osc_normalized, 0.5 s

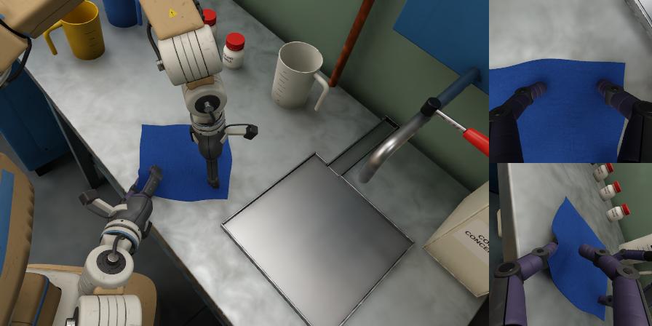R 264 262 840, 3 92 -38, 62 28 73, 22, tips 0 -21 146, 0 17 146. L 397 318 816, 14 1 -99, 7 -100 0, 60, tips 0 40 146, 0 -37 147. Camera 402 -98 1490, 7 54 -84, 99 5 12

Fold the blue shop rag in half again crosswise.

[-0.058, -0.149, 0.013, 0.006, 0.241, -0.096, 0.16, 0.000, -0.009, -0.001, 0.000, 0.005, 0.000, 0.000, 0.000, 0.000, 0.000, 0.000, 0.000, -0.01, 0.000, -0.009, -0.004, 0.000, -0.008, 0.000]
